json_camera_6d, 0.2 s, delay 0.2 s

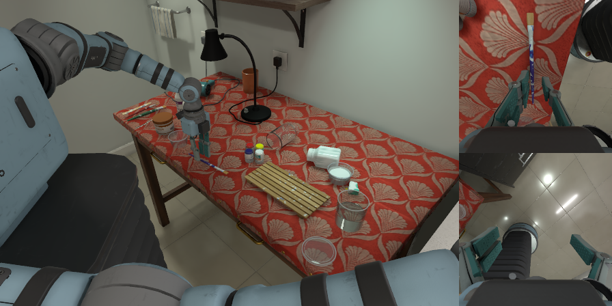R 170 253 286, 7 81 59, -7 59 -80, 120. L -97 1 1043, 7 80 59, -66 48 -57, 24. Camera 651, -7 -81 -59
{"right": {"position": [0.170, 0.253, 0.286], "rotation": [0.995, -0.017, -0.100, -0.071, 0.593, -0.802], "gripper": 0.120}, "left": {"position": [-0.097, 0.001, 1.043], "rotation": [0.745, 0.348, -0.569, -0.663, 0.481, -0.574], "gripper": 0.024}}

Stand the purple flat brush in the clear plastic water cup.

{"right": {"position": [0.170, 0.253, 0.287], "rotation": [0.995, -0.017, -0.100, -0.071, 0.593, -0.802], "gripper": 0.120}, "left": {"position": [-0.104, 0.005, 1.065], "rotation": [0.755, 0.346, -0.557, -0.652, 0.486, -0.582], "gripper": 0.024}}
